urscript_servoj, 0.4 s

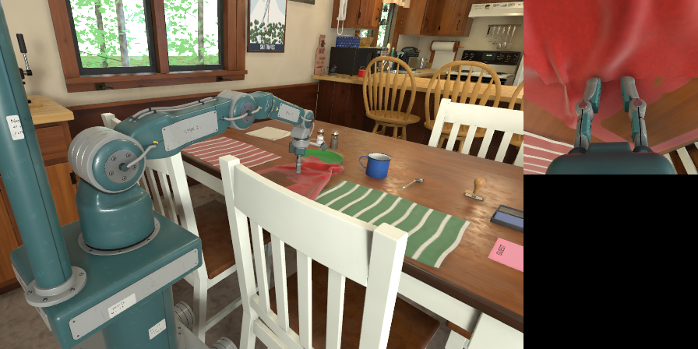R joints 90 76 33 0 72 54, 16 -713 780, 0 1 -100, -58 81 1, 21. Base. Camera -585 248 1232, 58 -71 -39, -77 -64 3
servoj([1.5760, 1.3249, 0.5707, -0.0022, 1.2493, 0.9452])
rq_move(180)
set_base([0.000, 0.000, 0.0000])

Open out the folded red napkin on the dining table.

servoj([1.5758, 1.3357, 0.5757, -0.0018, 1.2331, 0.9446])
set_base([0.000, 0.000, 0.0001])
